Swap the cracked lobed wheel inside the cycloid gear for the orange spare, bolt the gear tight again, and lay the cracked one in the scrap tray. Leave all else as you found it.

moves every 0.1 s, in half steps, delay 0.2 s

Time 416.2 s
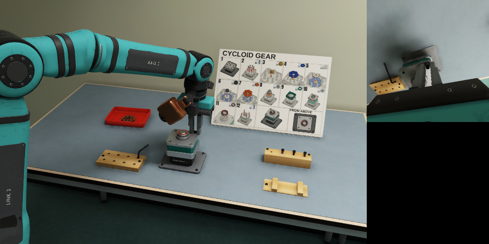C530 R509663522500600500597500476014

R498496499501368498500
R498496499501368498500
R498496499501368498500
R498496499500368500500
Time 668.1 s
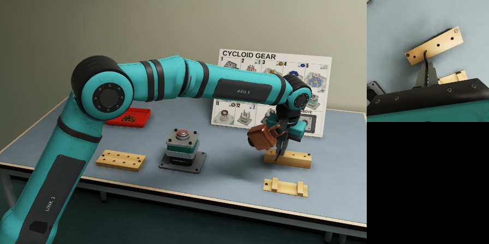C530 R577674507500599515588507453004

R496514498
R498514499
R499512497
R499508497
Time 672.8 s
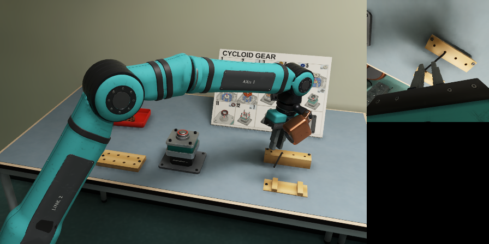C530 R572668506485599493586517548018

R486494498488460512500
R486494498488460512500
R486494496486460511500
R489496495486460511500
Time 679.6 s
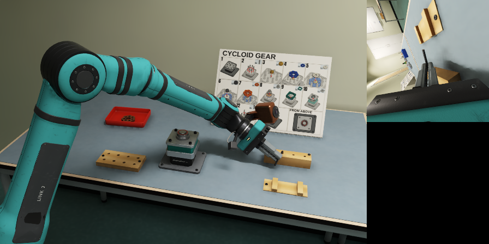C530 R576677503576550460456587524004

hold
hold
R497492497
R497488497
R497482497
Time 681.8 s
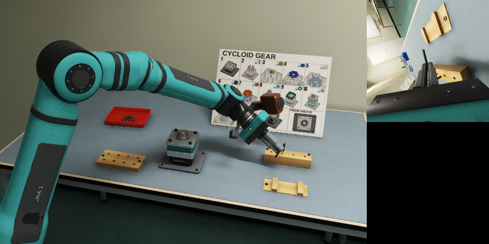C530 R576668502570557457452582530004

R495492478524528529500
R495494478525528527500
R496496476526528525500
R496498476526528525500
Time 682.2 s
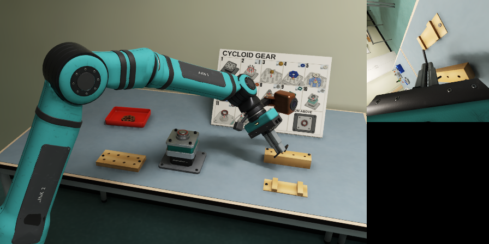C530 R576668499552572455446569548004

R495498473527528523500
R496500472528526522500
R496502470530528521500
R496502470530528521500
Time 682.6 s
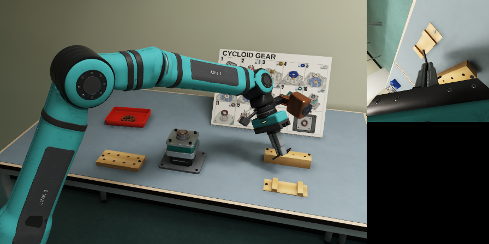C530 R576668495533585460446552566004

R498504471531528519500
R498506471531528519500
R498508471532528517500
R498510471533528515500
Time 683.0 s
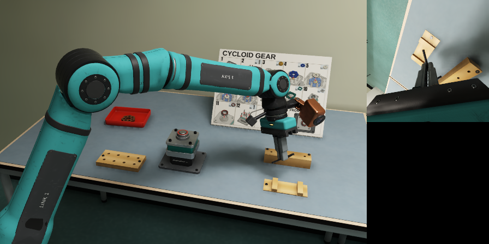C530 R575669491517594471453533582004

R497510472534528513500
R497510472534528511500
R498510475535526510500
R499512473536526508500
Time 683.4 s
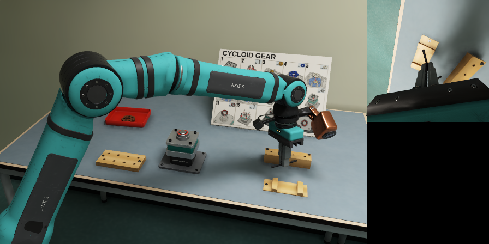C530 R575671486504599488465513593004

R500512476536528508500
R497512477537528506500
R498514479535528505500
R498514481536528503500
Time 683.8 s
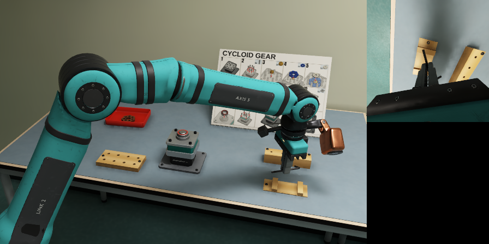C530 R575673482498600508480492598004

R499518484537528502500
R499518484536528499500
R498518486536528499500
R499516488532524497500
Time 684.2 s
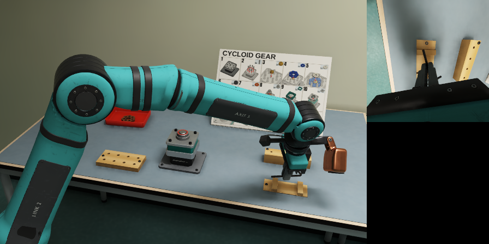C530 R575676479499596529497471596004

R500516491526520497500
R501512494517512497500
R500510496
R499506497
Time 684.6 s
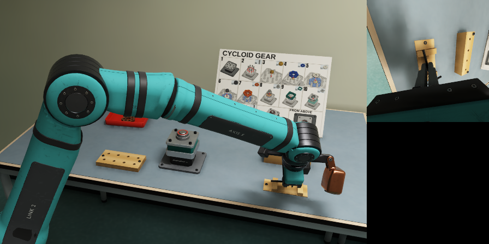C530 R575680477505588546510453588004

R496506498
hold
hold
hold
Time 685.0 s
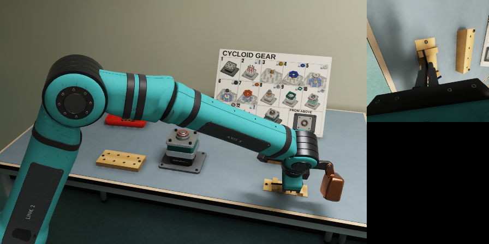C530 R576682477507587549512450586004

hold
R499500497
R499502497
R499506497
R498506499
R498506499
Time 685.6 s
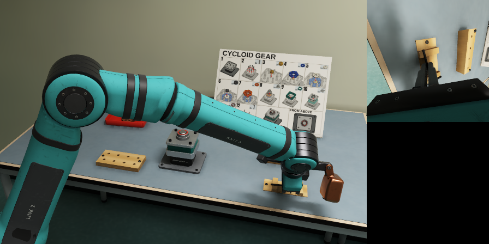C530 R576683476507587549512450586004

R498504499
R500502500
R500502500
hold
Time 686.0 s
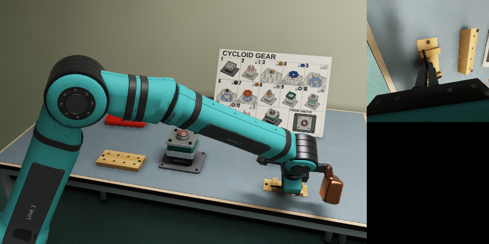C530 R576684476507587549512450586004

hold
R498502499500502500514
R498502499500502500505
hold
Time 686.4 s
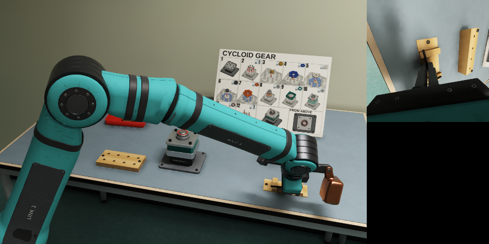C530 R576684476507587550512450586004

hold
R498498499500500500504
hold
hold
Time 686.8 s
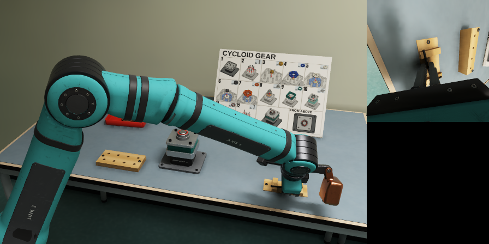C530 R576685477507587550513450586008

R498496495
R498494495500500500504
R497488492
R496482489498500499505
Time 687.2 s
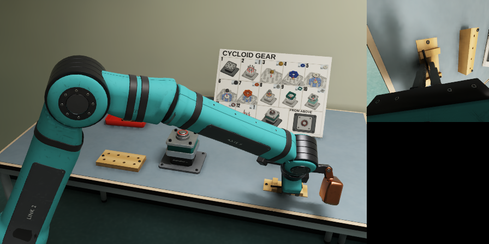C530 R576684477507586550513450586014

R494474489
R495468487498500499510
R495462487496500500500
R497456488488500501515
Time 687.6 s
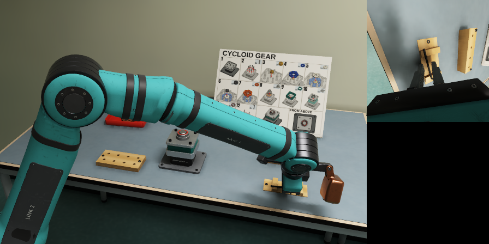C530 R575682475507587549513450586029

R497448488483500503500
R496444489479500503515
R497440488477500503500
R495436487474500503515
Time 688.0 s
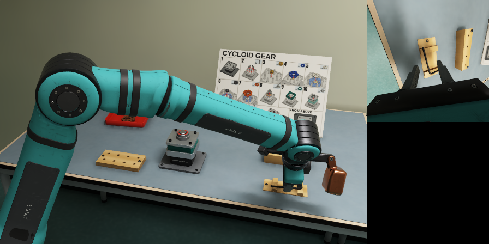C530 R575675473506590543513456589054

R498434486474500503500
R499438484474500503505
R498444486477500503500
R497450488481500502500
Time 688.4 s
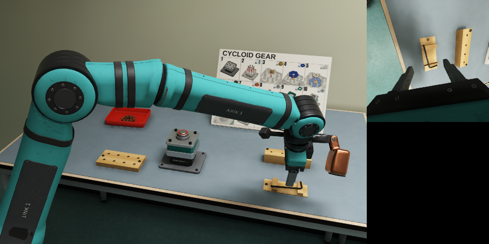C530 R575665471504595530514470594081

R495460491486500502500
R497472492490500502500
R498484495493500501500
hold
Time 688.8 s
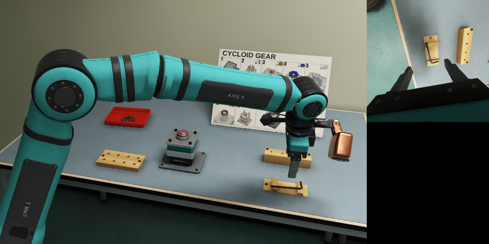C530 R574657469503598519514481597080

hold
R498496499
hold
hold
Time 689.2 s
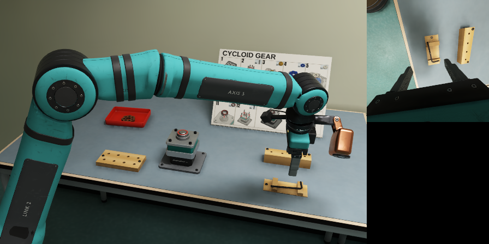C530 R575656469503599517514483597080

hold
hold
hold
hold
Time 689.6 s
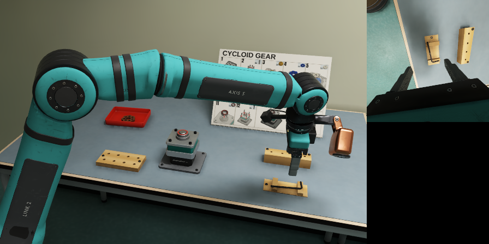C530 R575656469503599517514483597080

hold
hold
hold
hold
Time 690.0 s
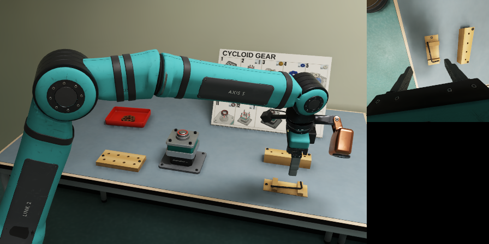C530 R575656469503599517514483597080

done
